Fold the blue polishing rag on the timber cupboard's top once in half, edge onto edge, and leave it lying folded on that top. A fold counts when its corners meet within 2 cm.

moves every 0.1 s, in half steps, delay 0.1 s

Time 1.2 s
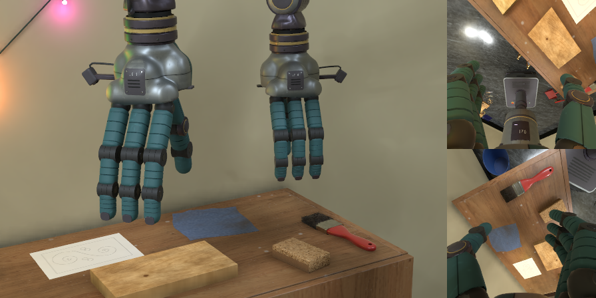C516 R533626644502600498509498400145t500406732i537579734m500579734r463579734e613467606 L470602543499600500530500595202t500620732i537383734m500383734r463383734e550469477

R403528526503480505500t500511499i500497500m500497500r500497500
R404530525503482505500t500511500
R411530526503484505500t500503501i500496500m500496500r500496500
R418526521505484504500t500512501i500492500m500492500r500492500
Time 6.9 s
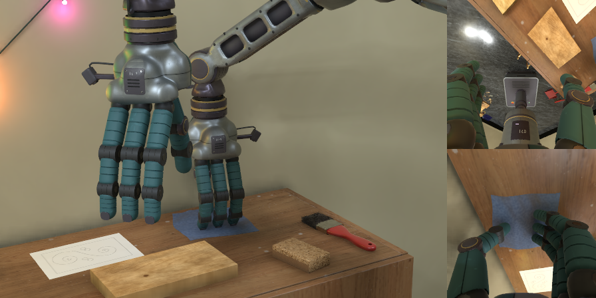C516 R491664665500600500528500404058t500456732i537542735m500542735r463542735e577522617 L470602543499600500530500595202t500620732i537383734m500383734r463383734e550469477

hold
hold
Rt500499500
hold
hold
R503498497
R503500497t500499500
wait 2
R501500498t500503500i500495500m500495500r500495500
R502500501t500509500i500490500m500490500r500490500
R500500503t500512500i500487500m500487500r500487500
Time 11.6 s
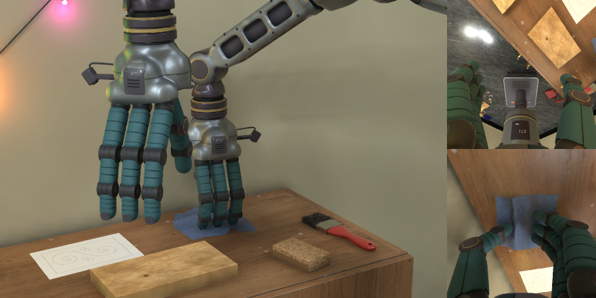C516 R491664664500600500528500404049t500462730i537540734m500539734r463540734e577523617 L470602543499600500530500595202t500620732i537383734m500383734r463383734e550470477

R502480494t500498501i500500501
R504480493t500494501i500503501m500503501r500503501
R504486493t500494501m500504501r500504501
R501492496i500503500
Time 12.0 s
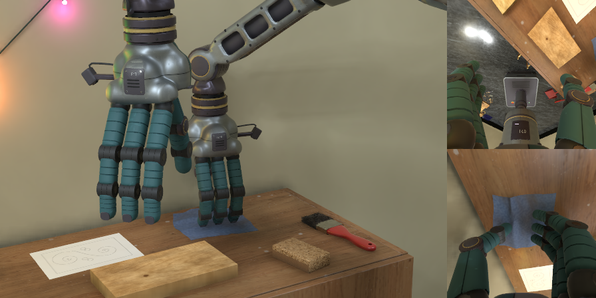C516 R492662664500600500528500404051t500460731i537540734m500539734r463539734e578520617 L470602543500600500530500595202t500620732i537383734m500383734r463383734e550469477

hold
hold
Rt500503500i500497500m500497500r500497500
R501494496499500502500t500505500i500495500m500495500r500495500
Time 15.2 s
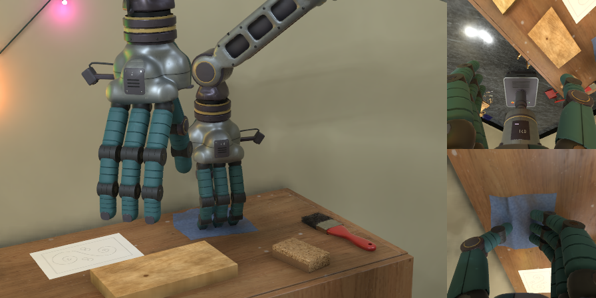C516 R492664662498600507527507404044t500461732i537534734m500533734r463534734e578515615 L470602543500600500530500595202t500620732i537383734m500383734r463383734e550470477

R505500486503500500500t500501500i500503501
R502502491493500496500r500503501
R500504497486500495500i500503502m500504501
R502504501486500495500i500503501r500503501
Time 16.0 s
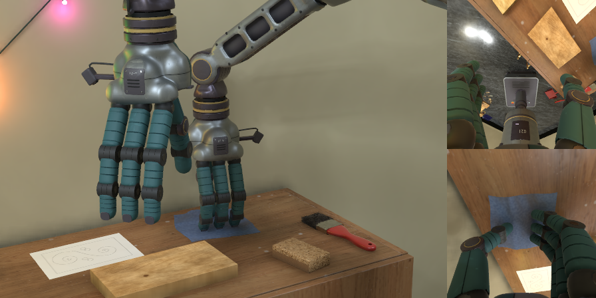C516 R492664661500600499527499404046t500463732i537536735m500537735r463536735e578520617 L470602543499600500530500595202t500620732i537383734m500383734r463383734e550469477

Rr500500499
Rt500502501i500497500m500497500r500496500
R501502498t500508501i500491500m500491500r500490500
R500500503t500512500i500487500m500487500r500488500
R500500503t500512500i500487500m500487500r500488500
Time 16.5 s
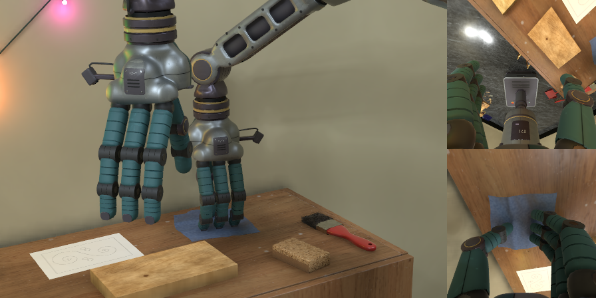C516 R492664661500600500527500404041t500464732i537534735m500534735r463533735e578519617 L470602543499600500530500595202t500620732i537383734m500383734r463383734e550470477

R499500502t500504499i500498499m500498499r500498499
R499500502t500506498i500497499m500497499r500496499
R499500504t500509497i500496498m500496498r500495498
R499498504t500508498m500495499
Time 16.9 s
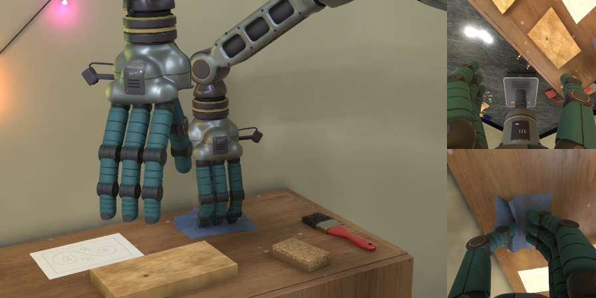C516 R492664663500600500527500404022t500475731i537524734m500524734r463524734e578521617 L470602543499600500530500595202t500620732i537383734m500383734r463383734e550469477

R499498504
R499496504
R499498504i500498500m500499500r500498500
R500498503t500501500m500499500
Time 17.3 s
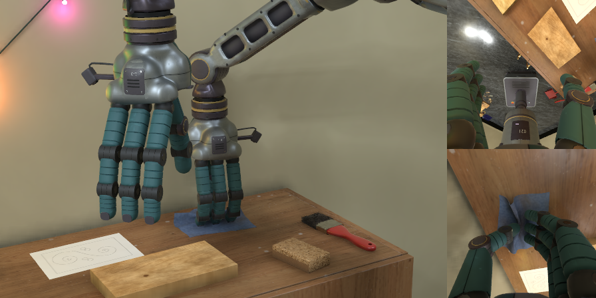C516 R491665664500600499527499404010t500482729i537520733m500520733r463519733e578523617 L470602543499600500530500595202t500620732i537383734m500383734r463383734e550469477

R502498501
Rm500499500
Rt500499501
Rt500498501i500501501m500500501r500501501
Rt500497502m500501501
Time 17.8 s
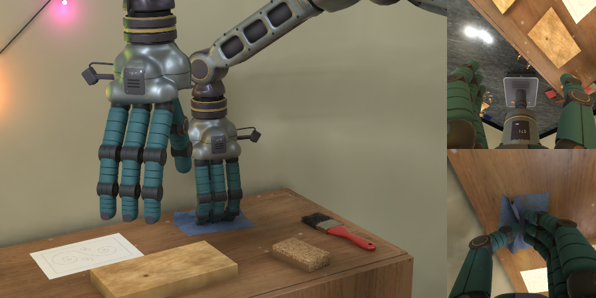C516 R491665665500600499527499404007t500483729i537518733m500519733r463518733e577524618 L470602543499600500530500595202t500620732i537383734m500383734r463383734e550469477

hold
R501498496507500501500t500499500i500499500m500499500r500499500
R504498493513498503500
R505498488t500501500
R505498488504500501500
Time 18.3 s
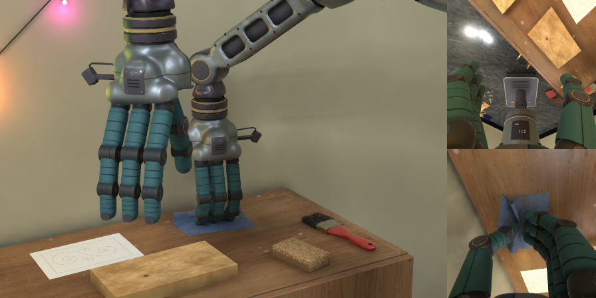C516 R491664665499600503528503404008t500481730i537518733m500518733r463517733e578520616 L470602543500600500530500595202t500620732i537383734m500383734r463383734e550470477

hold
hold
hold
Ri500500501
hold
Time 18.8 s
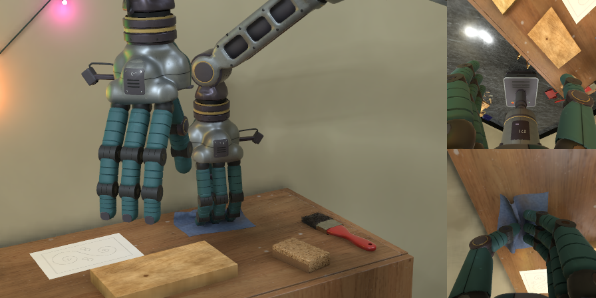C516 R492664664499600505528505404006t500482730i537516733m500517733r463516733e578517616 L470602543499600500530500595202t500620732i537383734m500383734r463383734e550470477

hold
R501496496t500501499m500500501r500499500
hold
R501494496t500502500m500499500
hold
R501496496
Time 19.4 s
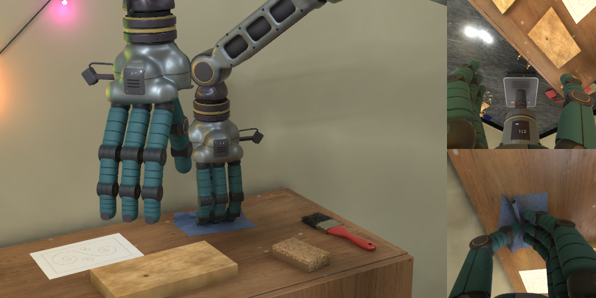C516 R492664664499600505528505404004t500484729i537516734m500516734r463516733e578517615 L470602543499600500530500595202t500620732i537383734m500383734r463383734e550469477

Rt500501500i500499500r500499500
Rt500501500m500499500
hold
Rt500501500r500499500
Ri500499500
R503494497502500501500t500501500m500499500
R503490497509500502500r500499500
R504484495516500503500
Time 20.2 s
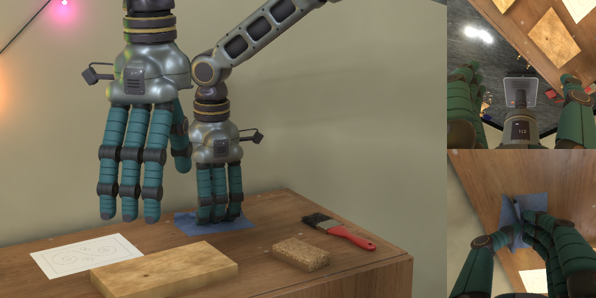C516 R492664663498600505528505404002t500485730i537514733m500515733r463514733e578517615 L470602543499600500530500595202t500620732i537383734m500383734r463383734e550469477

R504478493522500506500t500501500
R504474493527500505500i500499500m500499500
R505470494532500506500r500499500
R505468494533500508500t500497502i500500501m500501501r500501501
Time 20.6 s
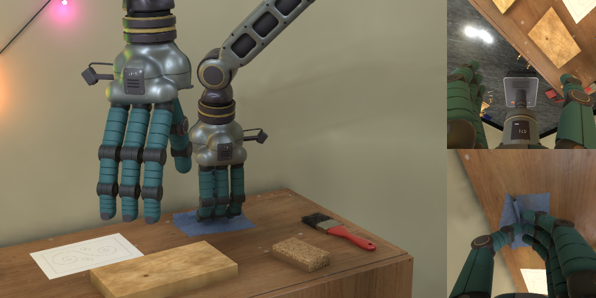C516 R492661663494598520527521406000t500486730i537514733m500514733r463514733e577505608 L470602543500600500530500595202t500620732i537383734m500383734r463383734e550470477

R505476494523500504500t500500502i500498501m500498501r500498501
Rt500501502i500497501r500498501
R503496500t500503501i500496501m500496501r500496501
R501496498500500500500t500498500i500502500m500501500r500502500
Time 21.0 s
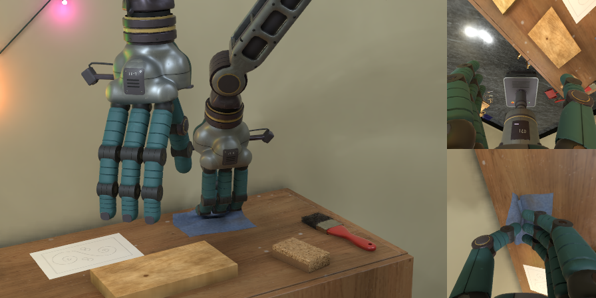C516 R493657663489593535526536410000t500485732i537513734m500513734r463513734e572496596 L470602543500600500530500595202t500620732i537383734m500383734r463383734e550470477

R501496496503500503500t500491500i500509500m500507500r500508500
R501498496506498502500t500486500i500514500m500512500r500514500
R500500494507496501500t500482500i500518500m500517500r500518500
R503500497508498499500i500513500
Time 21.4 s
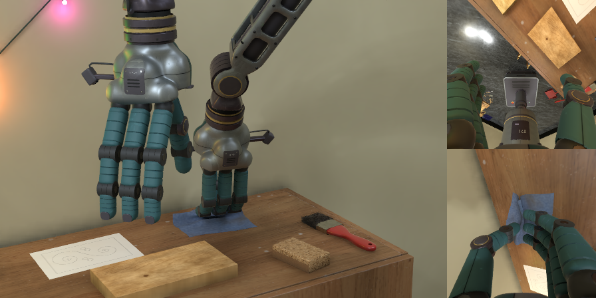C516 R492657663488592536526538411010t500480732i537518735m500518735r463518734e572496594 L470602543499600500530500595202t500620732i537383734m500383734r463383734e550469477

R501500496509498502500r500508500
R500498497509498502500
R500498497510496501500
R501500496510496501500
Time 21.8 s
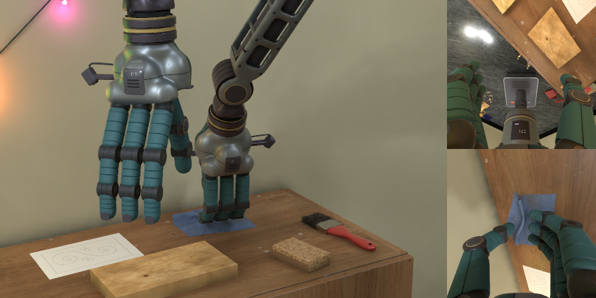C516 R492658663486590541527543414036t500467732i537531735m500531735r463531734e568495589 L470602543500600500530500595202t500620732i537383734m500383734r463383734e550470477

R501500496510498501500
R501500496509498502500
R501500496507498501500
R503502497
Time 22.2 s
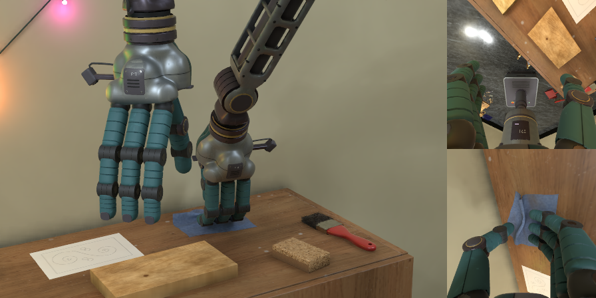C516 R492659663484587546528549417036t500466732i537531735m500531735r463531734e563496580 L470602543500600500530500595202t500620732i537383734m500383734r463383734e550470477

R503504497
R501504498
R501502498
R501502498
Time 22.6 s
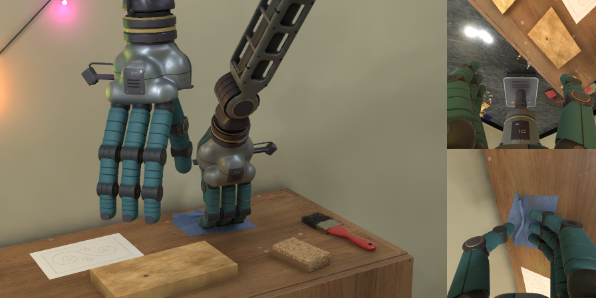C516 R492661663484587547529550418036t500466732i537531735m500531735r463531734e561497578 L470602543499600500530500595202t500620732i537383734m500383734r463383734e550470477

R503502497
R503504497
R501496498
Rm500502501
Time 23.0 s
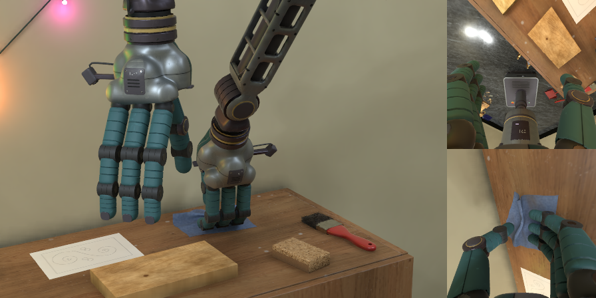C516 R492661663484587547529550418035t500466732i537530734m500530734r463530734e561498578 L470602543499600500530500595202t500620732i537383734m500383734r463383734e550469477

hold
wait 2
Rm500501500
R502496494500500500500
R505496486498500499500
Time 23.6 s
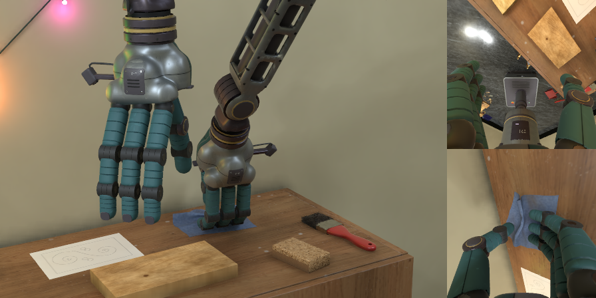C516 R492661663484587547529550418036t500466732i537531734m500531734r463531734e561498578 L470602543499600500530500595202t500620732i537383734m500383734r463383734e550470477

R507496480496500499500r500501501
R508498478493500499500
R507498480490500496500
R509498481488500495500
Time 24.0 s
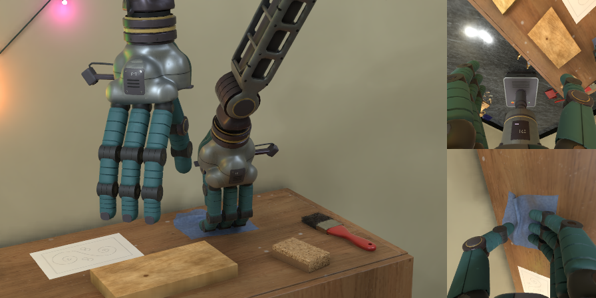C516 R493661660485589544529546416036t500466732i537531734m500531734r463530735e563496580 L470602543500600500530500595202t500620732i537383734m500383734r463383734e550470477

R507498480486500495500
R507498480484500497500r500503500
R506500481484500497500
R506500481486500495500r500503501
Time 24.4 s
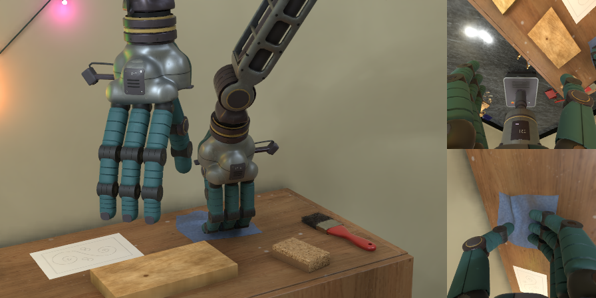C516 R495662655488593535531537412036t500466732i537531734m500531734r463530734e569495590 L470602543499600500530500595202t500620732i537383734m500383734r463383734e550469477

R506500481487500497500
R506500481489500498500r500503501
R506498484489498498500
R506498487491498498500
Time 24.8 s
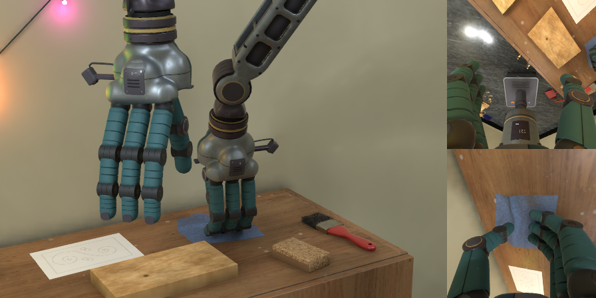C516 R496662652491596527532529410036t500466732i537531734m500531734r463530734e573496597 L470602543499600500530500595202t500620732i537383734m500383734r463383734e550470477

R505498494496500499500
R502498494
hold
Rr500503501
hold
